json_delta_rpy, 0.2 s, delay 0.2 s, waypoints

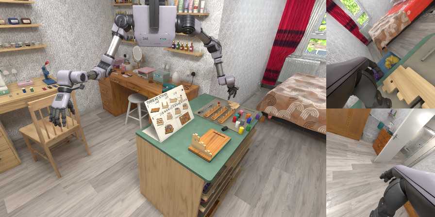R 592 -425 1009, 0 0 -100, 100 0 0, 96, tips 15 -12 123, 26 105 124, 5 106 125, -16 106 122, -40 102 103. L -150 704 821, -5 -7 -100, 71 -70 1, 42, tips 15 -8 125, 24 -85 126, 5 -44 74, -11 -40 66, -27 -38 59. Base. Camera 1326 117 1510, -87 -4 -49, -5 100 2

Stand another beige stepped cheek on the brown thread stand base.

{"right": {"position": {"x": 0.9, "y": -0.4, "z": -0.8}, "thumb": {"thumb_x": 0.0, "thumb_y": 0.1, "thumb_z": 0.0}}, "left": {"position": {"x": -20.5, "y": 9.0, "z": -15.0}, "rotation": {"roll": 4.9, "pitch": -2.1, "yaw": 11.5}, "grip": 0.44, "thumb": {"thumb_x": 0.2, "thumb_y": -1.0, "thumb_z": 0.0}, "index": {"index_x": -0.6, "index_y": -0.2, "index_z": 0.0}, "middle": {"middle_x": 0.0, "middle_y": 0.4, "middle_z": -0.4}, "ring": {"ring_x": -0.2, "ring_y": -0.7, "ring_z": 0.3}, "little": {"little_x": -0.1, "little_y": -0.2, "little_z": -0.2}}, "base": {"forward": 0.1, "left": -0.1, "turn_left": 0.0}}
